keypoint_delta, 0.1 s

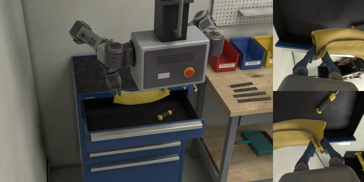R 161 1136 1759, -8 95 -29, 96 16 24, 7. L -92 1135 1692, 21 95 -21, 96 -16 24, 7. Base. Camera 1363, 1 55 83, 100 -1 0

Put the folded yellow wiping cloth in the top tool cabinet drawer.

R450532499502501502494499498 L447532508494501496502499500 B500500500
